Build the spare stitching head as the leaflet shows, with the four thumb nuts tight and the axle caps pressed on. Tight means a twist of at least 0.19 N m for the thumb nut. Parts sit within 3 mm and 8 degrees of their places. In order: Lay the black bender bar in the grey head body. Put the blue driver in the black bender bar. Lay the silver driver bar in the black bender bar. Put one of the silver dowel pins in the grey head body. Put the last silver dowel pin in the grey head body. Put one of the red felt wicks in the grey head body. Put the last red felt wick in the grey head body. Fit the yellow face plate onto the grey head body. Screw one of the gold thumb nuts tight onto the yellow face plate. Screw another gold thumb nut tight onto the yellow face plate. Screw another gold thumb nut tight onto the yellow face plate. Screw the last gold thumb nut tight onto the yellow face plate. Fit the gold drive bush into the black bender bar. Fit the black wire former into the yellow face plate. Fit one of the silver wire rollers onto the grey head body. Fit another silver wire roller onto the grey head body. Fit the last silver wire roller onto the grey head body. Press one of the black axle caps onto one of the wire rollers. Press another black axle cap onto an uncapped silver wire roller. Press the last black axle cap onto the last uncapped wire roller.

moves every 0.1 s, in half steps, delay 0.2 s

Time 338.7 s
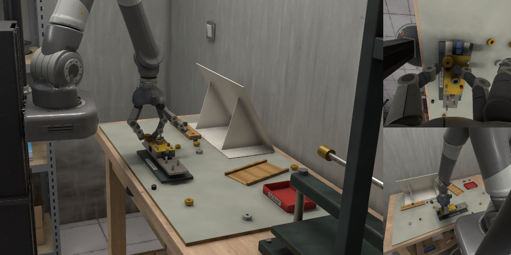C519 R469652674500600502593499538024t500474676i530623659m500522678r470625657e432497647

R501498506
R495500506
R494500508t500501500
R493500509
R494500511
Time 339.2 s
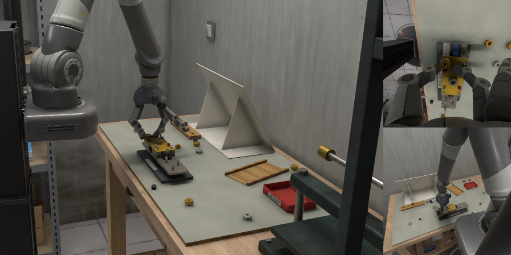C519 R469652676500600502593499538026t500474676i530623659m500523678r470625657e432497648

R495500509
R497500510t500502500
R499500512
R499500512
R499498512
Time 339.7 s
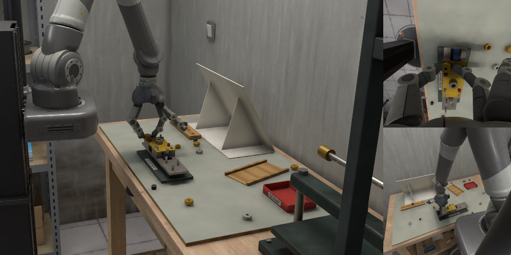C519 R468652679500600502593499538026t500473676i530623659m500523678r470625657e431497649

R501498511t500503500
R500500510
R495502503
R491500498t500503499
R488500496
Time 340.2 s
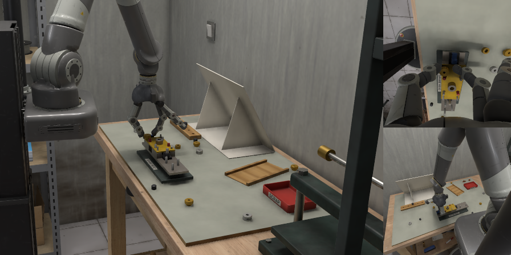C519 R467652681500600502593499538025t500475676i530623659m500523678r470625657e430498650

R489500494t500499500
R491500495
R494500495
R499500494t500499500
R505500491
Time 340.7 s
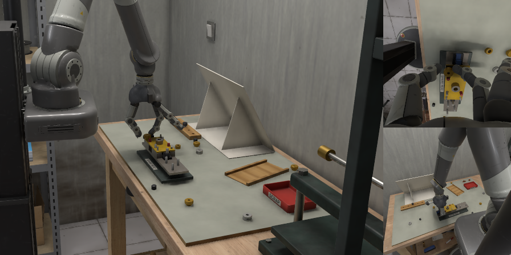C519 R465652680500600502593499538025t500475676i530623659m500523678r470625657e429497649

R507500491
R507500491
R506500489
R505500491
R505500497
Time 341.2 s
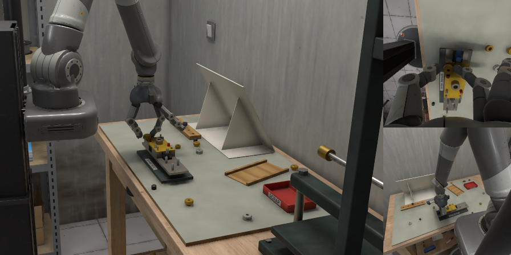C519 R466652678500600502593499538026t500475676i530623659m500524678r470625657e430497648

R506500499
Rm500499500
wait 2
Rt500501500
Rt500504499i500501499m500496499r500498501
Rt500502500i500502498m500499500r500500499
